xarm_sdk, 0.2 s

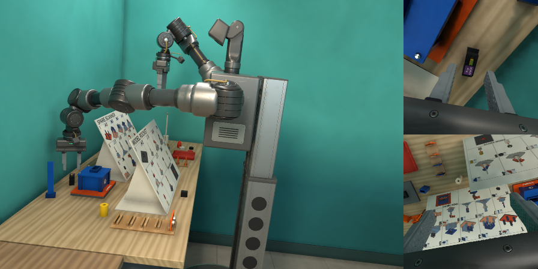R 354 -158 418, 0 0 -100, 0 100 0, 110. L 664 76 74, 0 -1 -100, 93 37 0, 42. Base. Camera 120 1257 546, 2 -97 -23, -99 -4 10
right.set_servo_cartesian([353.8, -157.5, 417.8, 179.9, 0.1, 180.0])
right.set_gripper_position(850)
left.set_servo_cartesian([664.0, 75.9, 74.4, -179.9, 0.3, 111.4])
left.set_gripper_position(324)
base.move(0.0, 0.0, 0.0)

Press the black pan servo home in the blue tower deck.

right.set_servo_cartesian([352.9, -157.0, 415.5, 179.9, 0.1, 180.0])
left.set_servo_cartesian([663.2, 75.9, 72.5, -179.9, 0.3, 111.4])
